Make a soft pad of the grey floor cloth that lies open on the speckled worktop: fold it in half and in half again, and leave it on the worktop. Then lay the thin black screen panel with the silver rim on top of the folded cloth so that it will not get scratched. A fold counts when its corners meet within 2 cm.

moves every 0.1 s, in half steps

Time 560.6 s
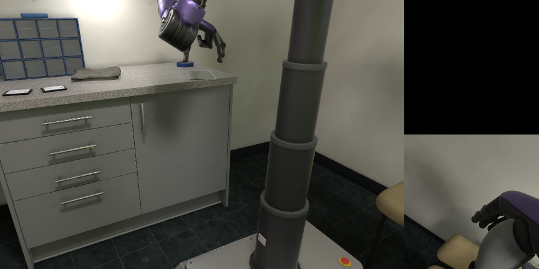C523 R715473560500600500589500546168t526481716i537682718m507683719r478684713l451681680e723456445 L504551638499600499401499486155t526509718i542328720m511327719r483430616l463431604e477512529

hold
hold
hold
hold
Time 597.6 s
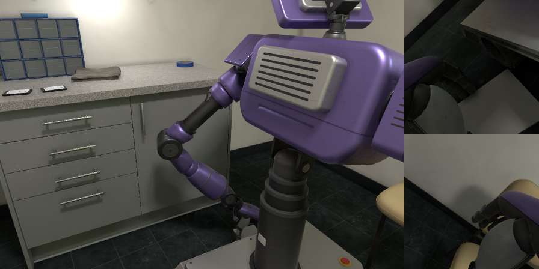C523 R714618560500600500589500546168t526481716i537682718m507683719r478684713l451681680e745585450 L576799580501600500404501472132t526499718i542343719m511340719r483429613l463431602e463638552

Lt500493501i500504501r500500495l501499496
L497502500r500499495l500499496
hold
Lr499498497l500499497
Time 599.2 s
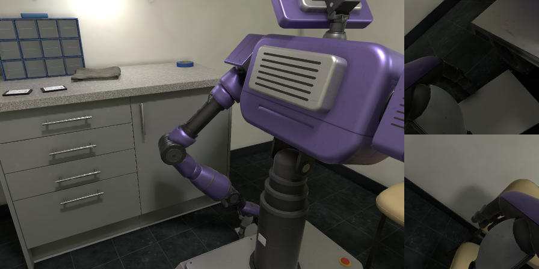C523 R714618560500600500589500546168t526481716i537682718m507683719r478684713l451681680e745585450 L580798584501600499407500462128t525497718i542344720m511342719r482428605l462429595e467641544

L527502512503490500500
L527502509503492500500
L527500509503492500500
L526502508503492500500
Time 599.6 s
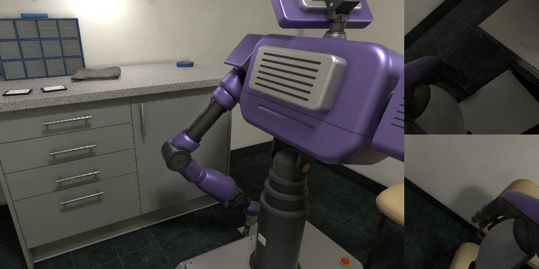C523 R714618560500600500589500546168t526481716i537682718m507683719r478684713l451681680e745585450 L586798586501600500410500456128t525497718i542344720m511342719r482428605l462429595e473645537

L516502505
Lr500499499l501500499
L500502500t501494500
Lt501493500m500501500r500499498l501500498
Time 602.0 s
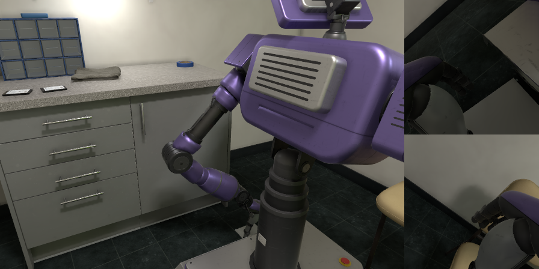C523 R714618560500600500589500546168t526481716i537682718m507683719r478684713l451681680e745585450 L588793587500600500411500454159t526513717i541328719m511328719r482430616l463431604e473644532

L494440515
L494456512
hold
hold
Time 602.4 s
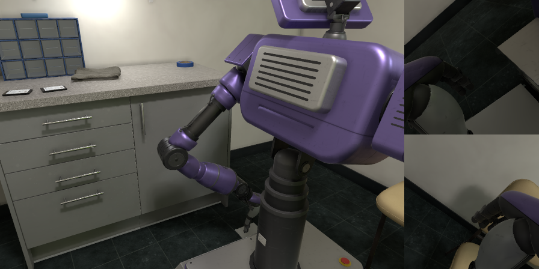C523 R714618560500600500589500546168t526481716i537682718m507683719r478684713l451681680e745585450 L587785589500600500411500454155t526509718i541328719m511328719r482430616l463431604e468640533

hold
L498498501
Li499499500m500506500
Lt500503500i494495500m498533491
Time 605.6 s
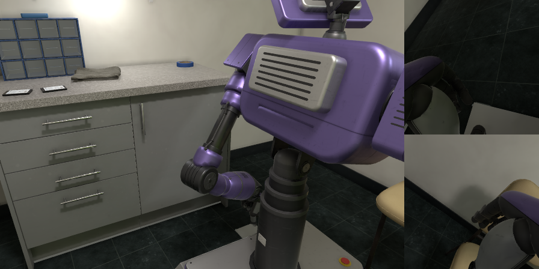C523 R714618560500600500589500546168t526481716i537682718m507683719r478684713l451681680e745585450 L583784597497599490471490405031t527460704i529381698m511424630r482430616l463431604e499648497

hold
Lt501497498r500500499
L498502504500494500500t500500505i501503499m500500498r500500497l500500499e511510504
L495508509500484500500t500499500i500501500m499500500r500500499l500500501e519516505
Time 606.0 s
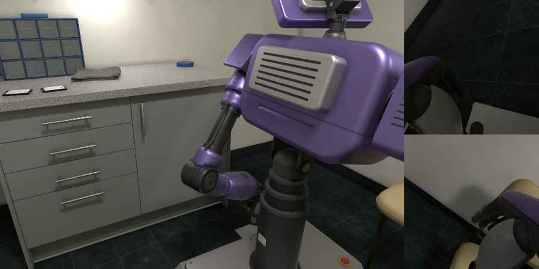C523 R715618560500600500589500546168t526481716i537682718m507683719r478684713l451681680e745585450 L583785598497599490472490404027t528456699i529382698m511424630r482430615l463431604e499648497

L493510511500478500500t500499498i500502499m499500500l501500500e523518507
L494510512500476500500i500499500m500500501r500500501l501500501e525518509
L493510511498474501500t501500498e523518510
L490510510498476501500t500500499e521518514
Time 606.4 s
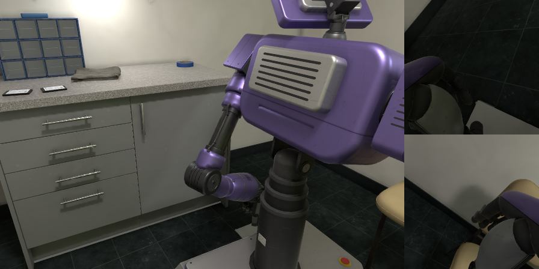C523 R714618560500600500589500546168t526481716i537682718m507683719r478684713l451681680e745585450 L582787600500599489488489401025t528454697i529383697m511424629r483430615l463431604e502650498

L491510512498476501500t500500499e518520517
L493510513500476500500e517520522
L493510513500476503500e516520523
L493510511500476503500e514522527
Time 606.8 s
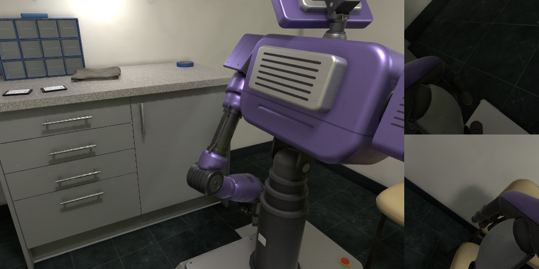C523 R715618560500600500589500546168t526481716i537682718m507683719r478684713l451681680e745585450 L580789602502599488508488401026t529455696i529382698m511424630r483430615l463431604e505653501

L493510511498476501500e512522531
L493510511498478501500e510522533
L493510513498478501500e511522537
L491512512498476501500e511522540
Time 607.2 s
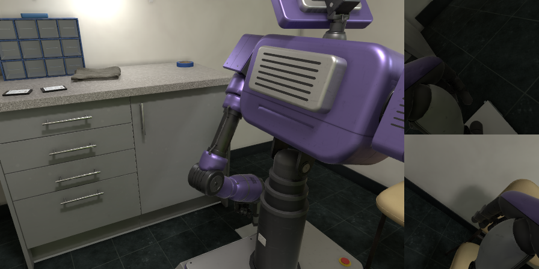C523 R714618560500600500589500546168t526481716i537682718m507683719r478684713l451681680e745585450 L578792605504599488529488405026t529455696i529382698m511424630r483430615l463431604e506656506

L496512511498478501500e506522544
L495514509498482501500e503522546
L495516506497486502500e501520544
L498516504497492500500e501516540
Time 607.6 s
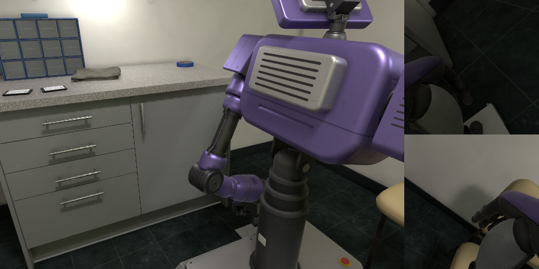C523 R715618560500600500589500546168t526481716i537682718m507683719r478684713l451681680e745585450 L577795607506599489544487411026t529455696i529382698m511424630r483430615l463431604e505659513

L501516502e500512536
L499516498498500501500e497510535
L500514500e496510534
L500514500e496510534
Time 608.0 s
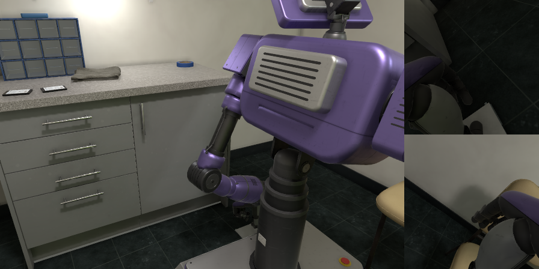C523 R714618560500600500589500546168t526481716i537682718m507683719r478684713l451681680e745585450 L577798608506599489545487412026t529455696i529382698m511424630r483430615l463431604e504661519

L499512498e498508527
hold
hold
L500498500
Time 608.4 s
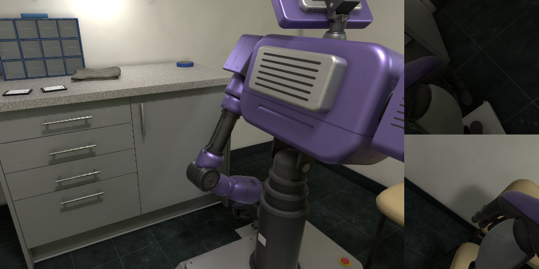C523 R715618560500600500589500546168t526481716i537682718m507683719r478684713l451681680e745585450 L577801607506599488545487412026t529455696i529382698m511424630r483430615l463431604e502661522

hold
hold
L500500500
L500502500
L500502500
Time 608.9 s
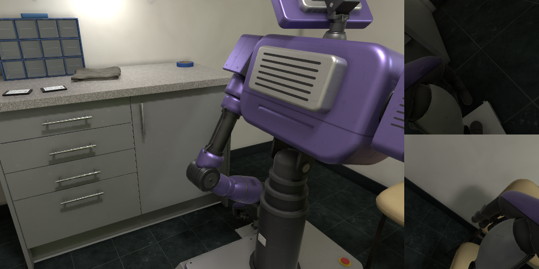C523 R714618560500600500589500546168t526481716i537682718m507683719r478684713l451681680e745585450 L577801607506599488545487412026t529455696i529382698m511424630r483430615l463431604e503661522

L500502500
L500502500
L499502498
L499502498
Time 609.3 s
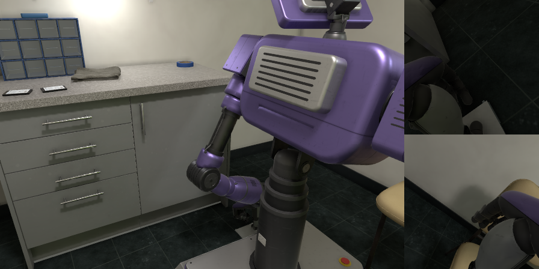C523 R714618560500600500589500546168t526481716i537682718m507683719r478684713l451681680e745585450 L577801607506599488545487412026t529455696i529382698m511424630r483430615l463431604e503661522

hold
L502502499
hold
L500500500
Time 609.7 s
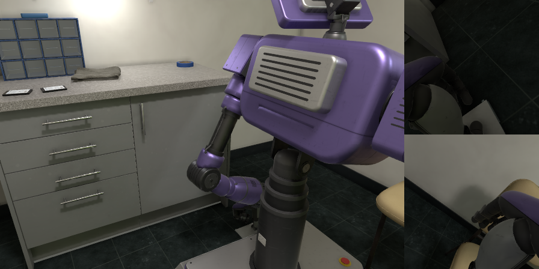C523 R714618560500600500589500546168t526481716i537682718m507683719r478684713l451681680e745585450 L577802607506599488545487412026t529455696i529382698m511424630r483430615l463431604e503662522

L500500500
L500502500
hold
L500500500
L500500500
hold
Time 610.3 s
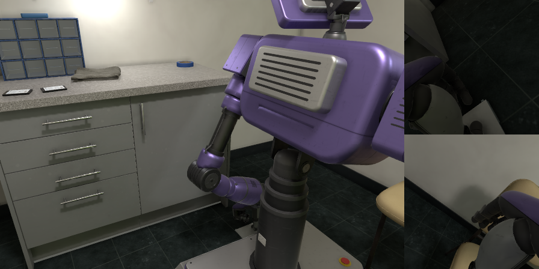C523 R714618560500600500589500546168t526481716i537682718m507683719r478684713l451681680e745585450 L577803607506599488545487412026t529455696i529382698m511424630r483430615l463431604e503662522

hold
Li499500500
L498500497
L495500494499498498500e492500516
L493500491e486498524
L493500491e484500522
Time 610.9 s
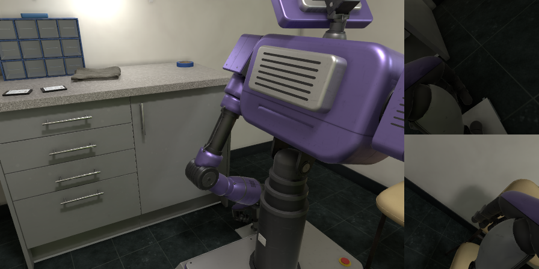C523 R714618560500600500589500546168t526481716i537682718m507683719r478684713l451681680e745585450 L576803606506599488546486412026t529454696i529382698m511424630r483430615l463431604e501661524

L493500491e486500521
L493500491e487500523
L495500491e487500525
L499500493499500498500e492502526
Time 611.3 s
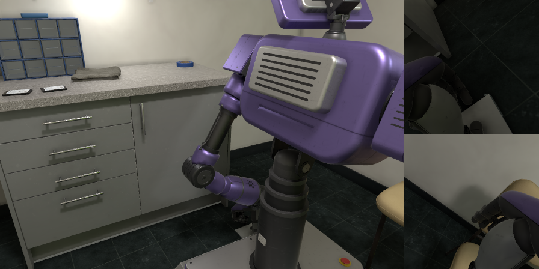C523 R714618560500600500589500546168t526481716i537682718m507683719r478684713l451681680e745585450 L575803604506599488546487412026t529454696i529382698m511424630r483430615l463431604e497660528

L502500493e494502528
L504500492e496504528
L502500493e496504528
L505500494e498504530
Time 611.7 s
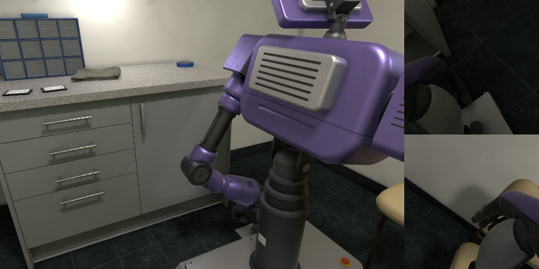C523 R715618560500600500589500546168t526481716i537682718m507683719r478684713l451681680e745585450 L576803602507599489546487412026t529454696i529382698m511424630r483430615l463431604e495660532

L505500494e498506530
L504500492e498506530
L502500493e499504528
L505500494e500504530
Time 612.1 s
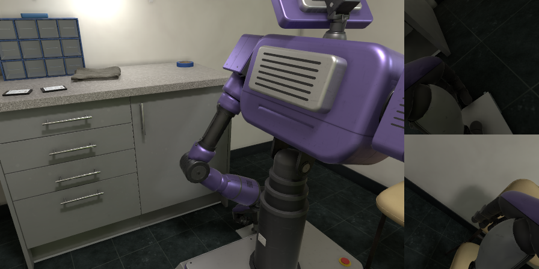C523 R714618560500600500589500546168t526481716i537682718m507683719r478684713l451681680e745585450 L577803600507599488546487412026t529454696i529382698m511424630r483430615l463431604e493659537

L505500494e500504530
L502500493i500500501e500504530
L504500492e499504528
L504500492e502504529
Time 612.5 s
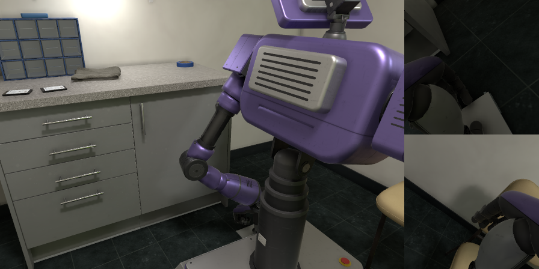C523 R714618560500600500589500546168t526481716i537682718m507683719r478684713l451681680e745585450 L578803599507599489546487412026t529454696i529381698m511424630r483430615l463431604e491659542

L504502492e502504529
L504502492i500501500e502504529
L503502490e502506529
L503502490e503504530
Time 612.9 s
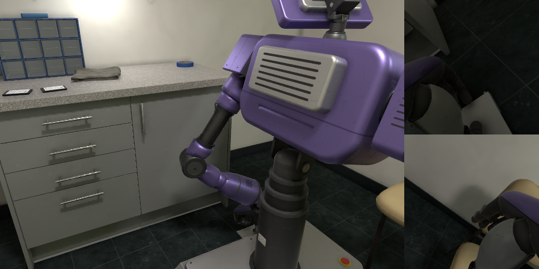C523 R715618560500600500589500546168t526481716i537682718m507683719r478684713l451681680e745585450 L579803598507599489546487412027t529454695i529379699m511424630r483430615l463431604e490659547

L503502488i500503499e506504524
L503502488
L505504486i500506498
L500498500500500500500i501507498
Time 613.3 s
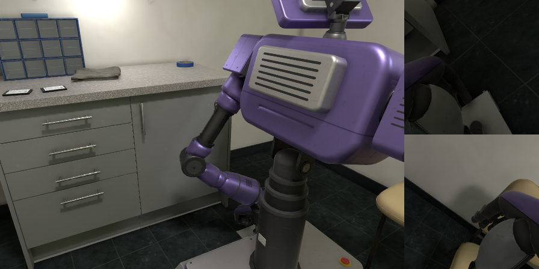C523 R715618560500600500589500546168t526481716i537682718m507683719r478684713l451681680e745585450 L579802597506599489546487412028t529454696i528377699m511424630r483430615l463431604e490659550

L498502501499500498500i501509498
Li501509498
Li501508498
hold
hold
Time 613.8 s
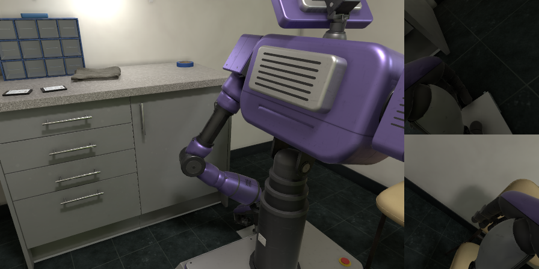C523 R714618560500600500589500546168t526481716i537682718m507683719r478684713l451681680e745585450 L578803598507599489546487412026t528455696i528380698m511424630r483430615l463431604e489659550

L504502495497500500500i501508498
L502500496490500497500
L500500497485502497500
L500500497485502494500i501508498
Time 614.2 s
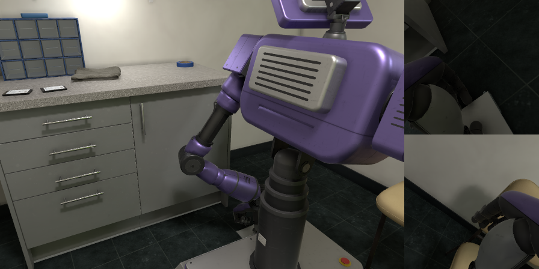C523 R714618560500600500589500546168t526481716i537682718m507683719r478684713l451681680e745585450 L578802598508598482545481413026t528454696i529381698m511424630r483430615l463431604e488658552

L502498496485500491500i501508498
L501498494485500491500i501508498
L502498493487500493500
L502498493488500494500
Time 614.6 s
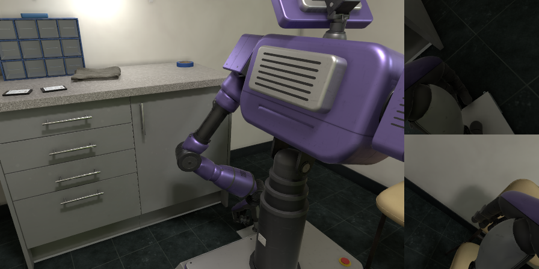C523 R714618560500600500589500546168t526481716i537682718m507683719r478684713l451681680e745585450 L578801599513596473544470415026t528454696i529381698m511424630r483430615l463431604e484656557

L504498492489500496500
L504498492491500495500
L504496492491500495500i501509497
L504492492489500493500e496496524
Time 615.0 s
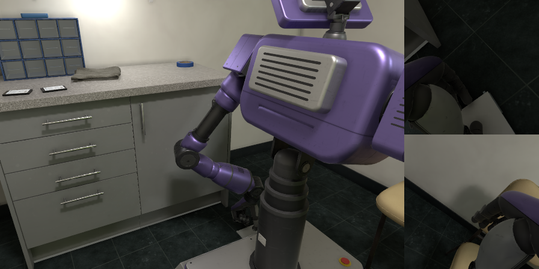C523 R714618560500600500589500546168t526481716i537682718m507683719r478684713l451681680e745585450 L578800598516593467543464417027t528454696i528380698m511424630r483430615l463431604e482654560

L504488492489500493500
L504486492491500495500i501511497
L504486492491500495500i502511497
L504486492489500496500i502512497
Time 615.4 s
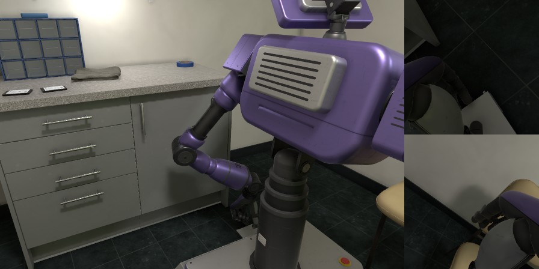C523 R715618560500600500589500546168t526481716i537682718m507683719r478684713l451681680e745585450 L578797598519591462542458420026t528454695i529380698m511424630r483430615l463431604e479652564

L505484494489500496500
L507484492489500493500
L505484491489500493500
L507484489491500495500i501512496
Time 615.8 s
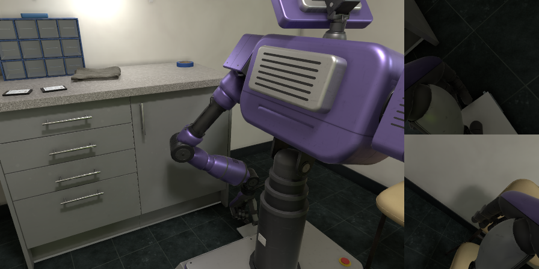C523 R714618560500600500589500546168t526481716i537682718m507683719r478684713l451681680e745585450 L578793599522587456541451423026t528454695i529381698m511424630r483430615l463431604e476649568

L507484489
R499498498 Li502512496
L507500487498500497500
hold
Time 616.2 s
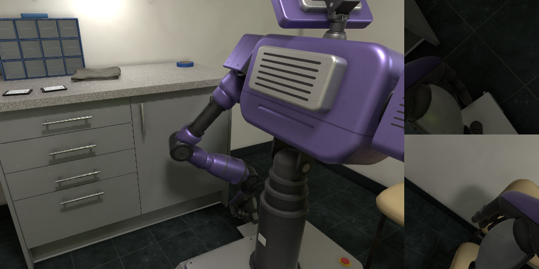C523 R715618560500600500589500546168t526481716i537682718m507683719r478684713l451681680e745585450 L578792599522587456541451423025t528454696i529382697m511424630r483430615l463431604e475648568

Li501511498
hold
L509502488496504498500
L507502489496508498500i501511498
L506502488499510496500
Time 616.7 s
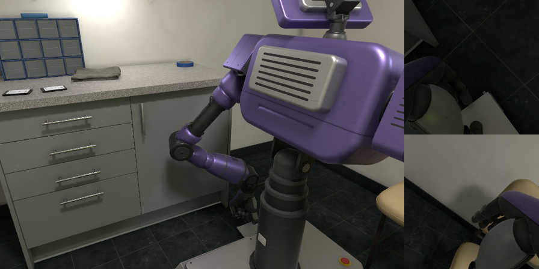C523 R715618560500600500589500546168t526481716i537682718m507683719r478684713l451681680e745585450 L578792599521587455538450422025t528454696i529382698m511424630r483430615l463431604e475648570

L505500486501510492500
L502502486502510486500
L501504484504508482500e482484499
L498504484505506481500i501510497
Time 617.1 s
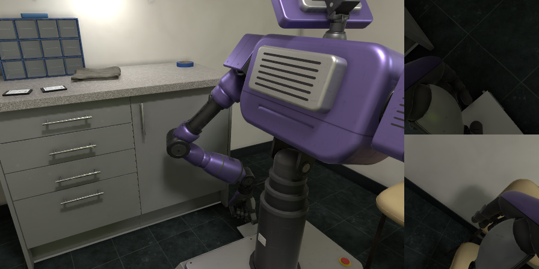C523 R715618560500600500589500546168t526481716i537682718m507683719r478684713l451681680e745585450 L577792599524586456529450418026t528454696i529382698m511424630r483430615l463431604e471644570

L498504484506504478500
L496504485507502477500i501508498
L496504485509502475500
L497504487510502477500i501507499
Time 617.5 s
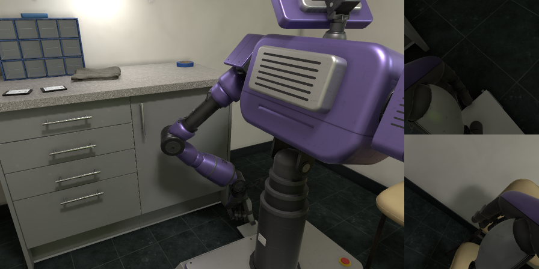C523 R715618560500600500589500546168t526481716i537682718m507683719r478684713l451681680e745585450 L577793598536584459518451415024t529454696i529384697m511424630r483430615l463431604e465639565

L497504487508500478500i500506499
L497504487507500479500
L499504488508500481500i500505499
L501504489508500484500
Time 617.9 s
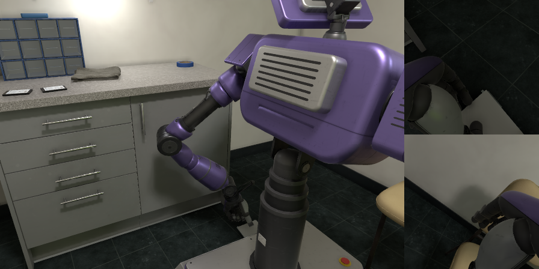C523 R715618560500600500589500546168t526481716i537682718m507683719r478684713l451681680e745585450 L576793598548580463509454412025t528454696i529384697m511424630r483430615l463431604e462636559

L500504487506500488500
L501502489504500492500i500505499
Li500505499
Li500504499
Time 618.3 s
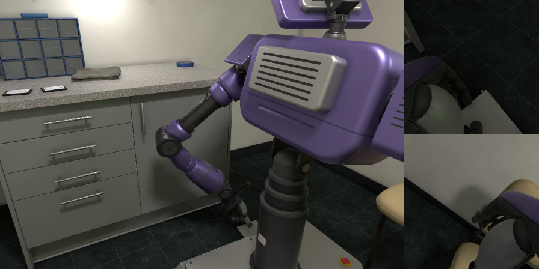C523 R715618560500600500589500546168t526481716i537682718m507683719r478684713l451681680e745585450 L576793598553578466506456410025t528454696i529383697m511424630r483430615l463431604e461636555

hold
hold
L508502491502490499500
L510502490502482499500
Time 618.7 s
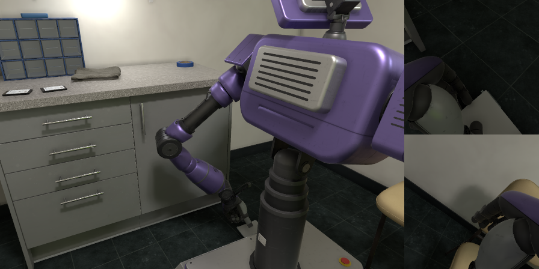C523 R715618560500600500589500546168t526481716i537682718m507683719r478684713l451681680e745585450 L576794598554578467509456411026t528454696i529382697m511424630r483430615l463431604e462637551

L511500489503476498500i500505500
L511500489503472498500e545524394
L511500491505472496500e552524394
L514502492504472495500e558524395
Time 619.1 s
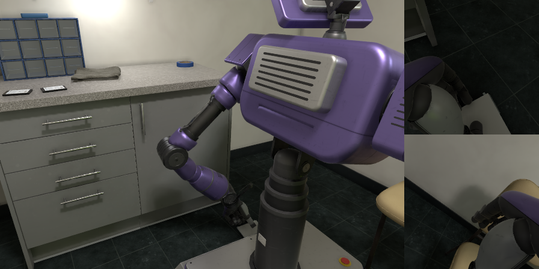C523 R715618560500600500589500546168t526481716i537682718m507683719r478684713l451681680e745585450 L578793598560578480526458413026t528454696i529381698m511424630r483430615l463431604e469640530

L511502491501474494500e559522406
L511500491501476494500e556518422
L511498494496480495500i501506498e535512457
L509498495490486497500i501507498
